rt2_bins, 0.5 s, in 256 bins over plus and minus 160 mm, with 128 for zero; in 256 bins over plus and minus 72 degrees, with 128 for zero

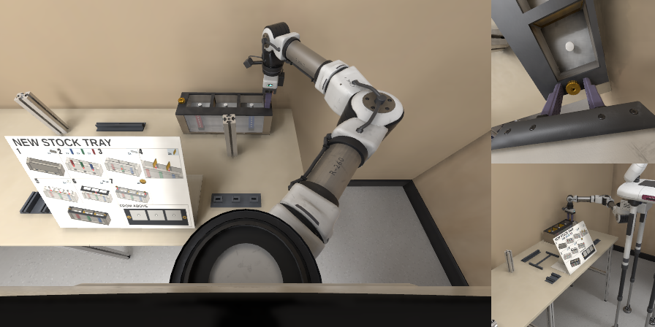R 841 -87 124, 0 0 -100, 99 -14 0, 39. Base. Head 0 57. Camera 240 0 610, 54 0 -84, 0 -100 0

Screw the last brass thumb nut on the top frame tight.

0 123 128 161 128 125 128 162 128 128 128 128 128
